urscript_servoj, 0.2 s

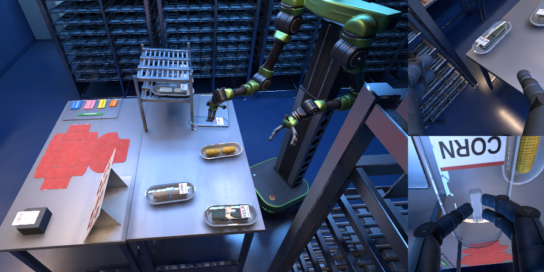R joints -9 16 84 -40 -105 -64, 590 -218 206, 25 -5 -97, 35 94 4, 9, tips 0 -12 144, 12 14 146, -12 14 146. L joints -6 -43 140 11 -45 81, 381 248 324, 73 46 -51, 32 -88 -34, 116, tips 0 68 146, 12 -66 147, -12 -66 147. Torso joints 833. Base. Camera 1182 935 1289, -31 -65 -69, -90 43 0
servoj([-0.1652, 0.2812, 1.4596, -0.7039, -1.8386, -1.1122]) # right
rq_move(236) # right
set_thumb([0.000, -0.012, 0.144]) # right
set_index([0.012, 0.014, 0.146]) # right
set_middle([-0.012, 0.014, 0.146]) # right
servoj([-0.1125, -0.7574, 2.4510, 0.1851, -0.7898, 1.4181]) # left
rq_move(19) # left
set_thumb([0.000, 0.068, 0.146]) # left
set_index([0.012, -0.066, 0.147]) # left
set_middle([-0.012, -0.066, 0.147]) # left
set_torso([0.833])
set_base([0.000, 0.000, 0.0000])

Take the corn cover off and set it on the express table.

servoj([-0.1720, 0.1838, 1.4477, -0.6582, -1.8001, -1.0657]) # right
rq_move(255) # right
set_thumb([0.000, 0.014, 0.129]) # right
set_index([0.012, -0.009, 0.134]) # right
set_middle([-0.012, -0.009, 0.134]) # right
rq_move(20) # left
set_thumb([0.000, 0.067, 0.146]) # left
set_index([0.012, -0.066, 0.146]) # left
set_base([0.000, 0.000, 0.0004])
